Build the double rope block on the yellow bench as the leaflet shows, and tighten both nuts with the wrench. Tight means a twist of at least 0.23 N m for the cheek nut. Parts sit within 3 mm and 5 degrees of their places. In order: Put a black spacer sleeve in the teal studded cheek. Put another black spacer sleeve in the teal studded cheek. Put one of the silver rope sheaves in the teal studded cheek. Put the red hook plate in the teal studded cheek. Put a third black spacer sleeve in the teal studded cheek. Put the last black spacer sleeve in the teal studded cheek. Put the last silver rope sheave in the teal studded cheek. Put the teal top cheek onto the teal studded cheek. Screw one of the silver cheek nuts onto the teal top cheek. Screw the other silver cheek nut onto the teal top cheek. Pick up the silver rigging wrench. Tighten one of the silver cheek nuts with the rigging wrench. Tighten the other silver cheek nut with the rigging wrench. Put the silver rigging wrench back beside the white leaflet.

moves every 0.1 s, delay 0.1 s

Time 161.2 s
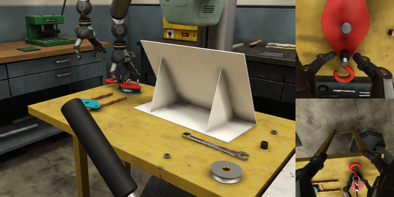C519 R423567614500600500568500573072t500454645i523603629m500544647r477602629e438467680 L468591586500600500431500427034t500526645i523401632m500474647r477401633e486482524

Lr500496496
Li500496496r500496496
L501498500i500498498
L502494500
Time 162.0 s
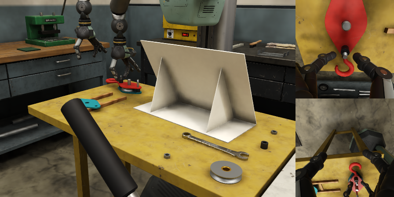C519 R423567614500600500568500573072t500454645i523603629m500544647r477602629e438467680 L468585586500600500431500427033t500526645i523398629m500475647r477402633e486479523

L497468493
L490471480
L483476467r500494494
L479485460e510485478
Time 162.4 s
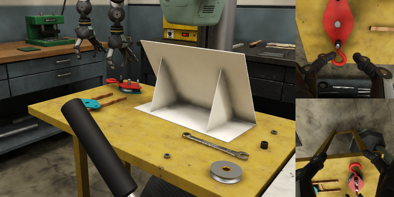C519 R423567614500600500568500573072t500454645i523603629m500544647r477602629e438467680 L464573580500600500431500427033t500526645i523398629m500475647r477402633e488471518

L477493457499500500500r500496496
L477497457r500496496
L477498457500500500500
L477498458r500496496
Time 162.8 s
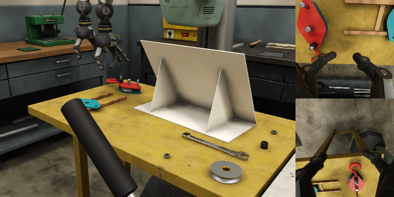C519 R423567614500600500568500573072t500454645i523603629m500544647r477602629e438467680 L454570561500600499431500427033t500526645i523398629m500475647r477402633e493466507

L477498458
L476499459
L476500458
L481500456r500496496
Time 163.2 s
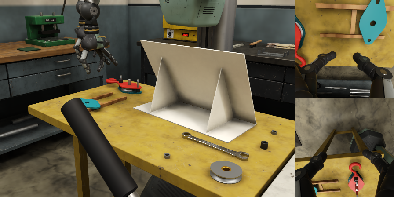C519 R423567614500600500568500573072t500454645i523603629m500544647r477602629e438467680 L443570542500600500431500427033t500526645i523398629m500475647r477402633e496466501

L489500454e506498489
L502499454
L515498455
L527499459r500496496
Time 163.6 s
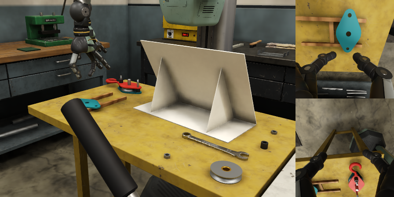C519 R423567614500600500568500573072t500454645i523603629m500544647r477602629e438467680 L440570522500600500431500427033t500526645i523398629m500475647r477402633e500465495

L533499463
L536498465
L537498464e531493472
L536499465r500496496
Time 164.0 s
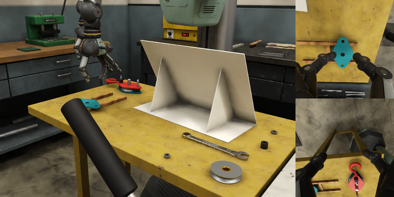C519 R423567614500600500568500573072t500454645i523603629m500544647r477602629e438467680 L454569506500600500431499427033t500526645i523398629m500475647r477402634e512463479

L535499464
L535499464
L534498466
L536498467e538506480
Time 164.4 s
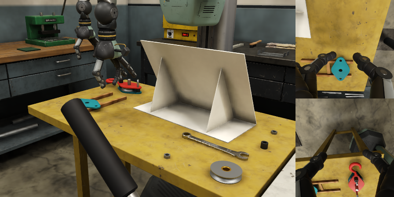C519 R423567614500600500568500573072t500454645i523603629m500544647r477602629e438467680 L468569490500600500431499427033t500526645i523398629m500475647r477403634e528461468

L537497468r500496496
L537498467
L537499466
L537500467
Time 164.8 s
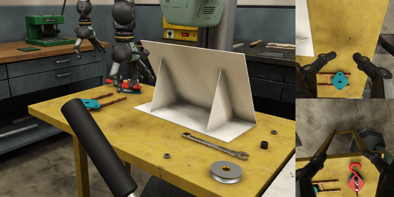C519 R423567614500600500568500573072t500454645i523603629m500544647r477602629e438467680 L484569475500600500431500427033t500526645i523398629m500475647r477403634e547463460

L537499467r500496497
L537499466
L535500466
L536499466r500496496
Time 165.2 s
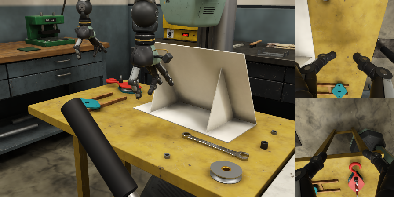C519 R423567614500600500568500573072t500454645i523603629m500544647r477602629e438467680 L500569460500600500431500427033t500526645i523398629m500475647r477401633e566466455

L536498468
L537497467r500496497
L537498466
L536498466
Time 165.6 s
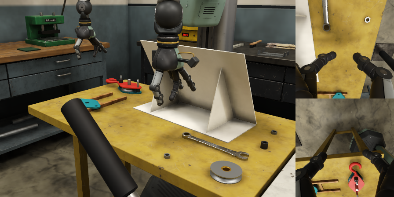C519 R423567614500600500568500573072t500454645i523603629m500544647r477602629e438467680 L516568445499600500431500427033t500526645i523398629m500475647r477400631e583471455

L536498467
L535496468
L536496468
L536497468
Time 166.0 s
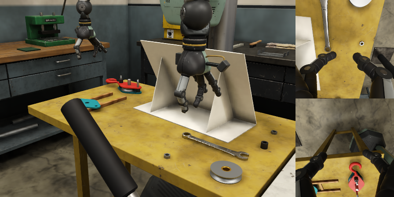C519 R423567614500600500568500573072t500454645i523603629m500544647r477602629e438467680 L532567430500600500431500427033t500526645i523398629m500475647r477397629e595476457

L535498468
L533499473
L531499477
L526499483
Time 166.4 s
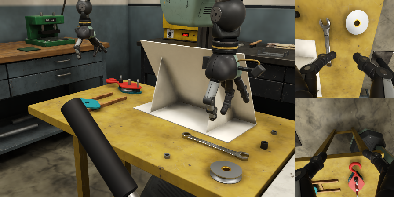C519 R423567614500600500568500573072t500454645i523603629m500544647r477602629e438467680 L547567416499600500431500427033t500526645i523398629m500475647r477397629e602480459

L516499492
L507499499
hold
hold
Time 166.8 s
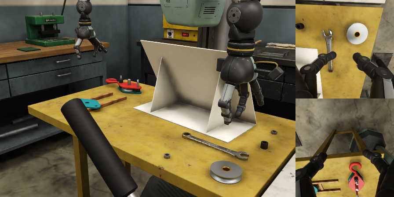C519 R423567614500600500568500573072t500454645i523603629m500544647r477602629e438467680 L553567412500600500431500427033t500526645i523398629m500475647r477397629e605482461

hold
hold
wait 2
L500498502
L499498503
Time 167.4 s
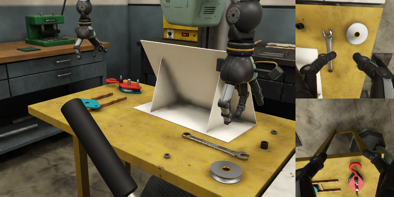C519 R423567614500600500568500573072t500454645i523603629m500544647r477602629e438467680 L553567412500600500431500427033t500526645i523398629m500475647r477397629e605482461

hold
hold
hold
L502502502
L504505502
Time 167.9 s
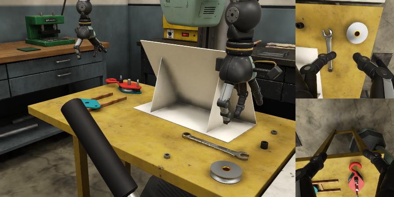C519 R423567614500600500568500573072t500454645i523603629m500544647r477602629e438467680 L553567413500600500431500427033t500526645i523398629m500475647r477397629e605482461

L507508501
L509511500
L511515500
L512517501
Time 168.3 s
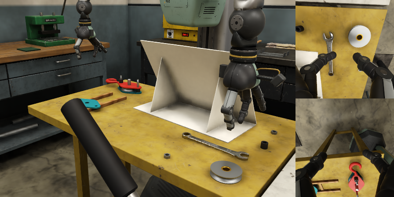C519 R423567614500600500568500573072t500454645i523603629m500544647r477602629e438467680 L555572413500600500431500427033t500526645i523398629m500475647r477397629e606483461

L518518506
L522516512
L523511517
L524506521
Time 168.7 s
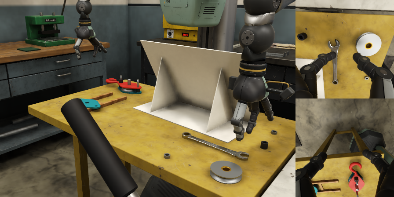C519 R423567614500600500568500573072t500454645i523603629m500544647r477602629e438467680 L563580415500600500431500427033t500526645i523398629m500475647r477397629e611486464

L524503523e525507516
L523502524e524500517
L523501524e523496517
L521500523e521493516
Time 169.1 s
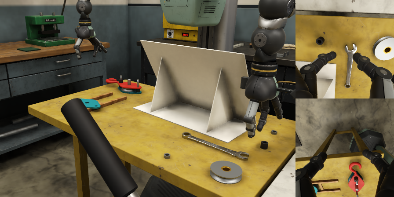C519 R423567614500600500568500573072t500454645i523603629m500544647r477602629e438467680 L574582425500600499431499427033t500526645i523398629m500475647r477397629e623490472

L522502523e520491516
L521503522e518488515
L517508518e512487511
L512513513
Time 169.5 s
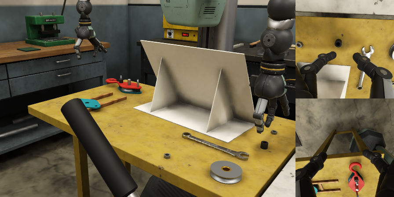C519 R423567614500600500568500573072t500454645i523603629m500544647r477602629e438467680 L583583434500600499431500427033t500526645i523398629m500475647r477397629e633486479

L506515507e500494499
L502515504
L500511502
L501507500
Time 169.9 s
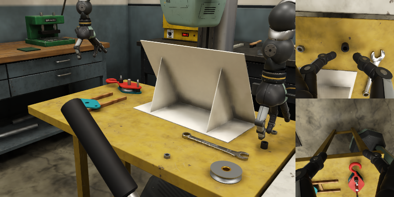C519 R423567614500600500568500573072t500454645i523603629m500544647r477602629e438467680 L585590437500600500431500427033t500526645i523398629m500475647r477397629e634483480

hold
hold
hold
hold
L500502501
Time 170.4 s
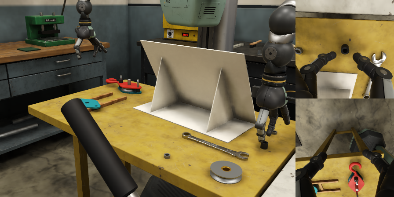C519 R423567614500600500568500573072t500454645i523603629m500544647r477602629e438467680 L585592437500600500431500427033t500526645i523398629m500475647r477397629e633483480

L500505501
L500509501
L501511501
L501510501
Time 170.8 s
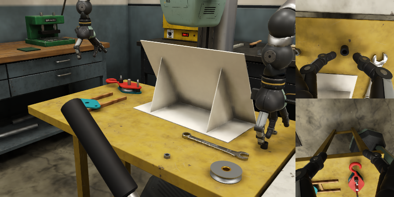C519 R423567614500600500568500573072t500454645i523603629m500544647r477602629e438467680 L585594437500600500431500427033t500526645i523398629m500475647r477397629e632484479

L501508501
L500505501
L500503501
hold
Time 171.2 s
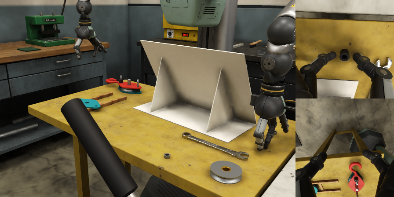C519 R423567614500600500568500573072t500454645i523603629m500544647r477602629e438467680 L585598437500600500431500427033t500526645i523398629m500475647r477397629e631484477

hold
Lt500498500m500502500
Lt500495500m500505500
Lm500505500
Lt500495500m500505500
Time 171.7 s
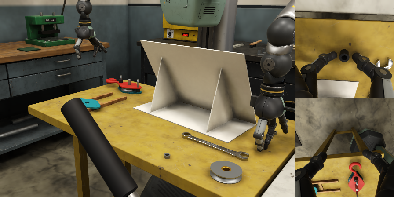C519 R423567614500600500568500573072t500454645i523603629m500544647r477602629e438467680 L585599436500600500431500427028t500523645i523398629m500478647r477397629e631484477

Lt500495500m500505500
Lt500495500m500505500
Lt500495500m500505500
Lt500495500m500505500
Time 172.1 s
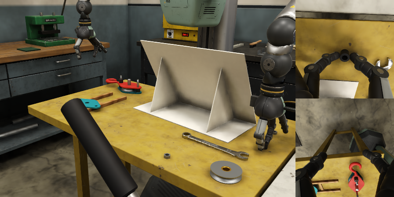C519 R423567614500600500568500573072t500454645i523603629m500544647r477602629e438467680 L585599436500600500431500427018t500518645i523398629m500483647r477397629e631484477

Lt500497499i500501501m500504498r500501501
Lt500496498i500506505m500507497r500506505
hold
Lt500494498i500506505m500509497r500506505
Li500506505m500508498r500506505
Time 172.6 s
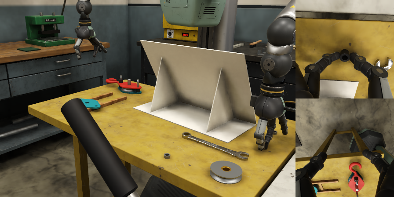C519 R423567614500600500568500573072t500454645i523603629m500544647r477602629e438467680 L585599436500600500431500427016t500518645i523402633m500484647r477402633e631484477

Li500506505r500506505
Li500505504r500507505
Li500502501r500504502
L501498501i500499499r500501501
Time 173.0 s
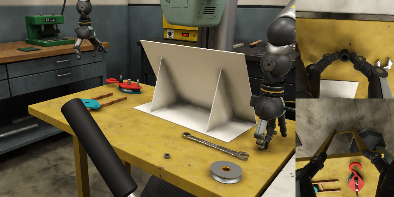C519 R423567614500600500568500573072t500454645i523603629m500544647r477602629e438467680 L585599436500600500431500427015t500517645i523408638m500484647r477409638e631484477

L501497501r500502501
L500495501
L500494502r500501500
L501494502r500502501
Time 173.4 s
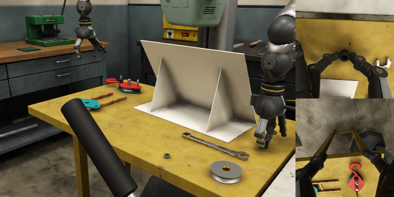C519 R423567614500600500568500573072t500454645i523603629m500544647r477602629e438467680 L585597436500600500431500427015t500517645i523410639m500484647r477411640e631484477

L500494501
L500495501
hold
hold
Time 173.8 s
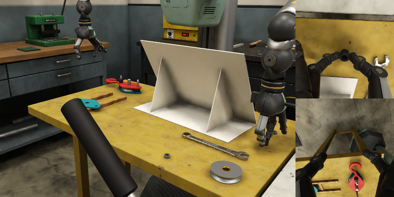C519 R423567614500600500568500573072t500454645i523603629m500544647r477602629e438467680 L585596437500600500431500427015t500517645i523410639m500484647r477412640e632483478

L500495501e502503503
L500489501
L500483500
L499479499
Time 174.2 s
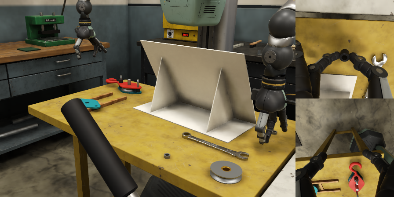C519 R423567614500600500568500573072t500454645i523603629m500544647r477602629e438467680 L585593436500600500431500427015t500517645i523410639m500484647r477413640e633484479

L492479493
L485481486
L478487477
L473492469500499500500
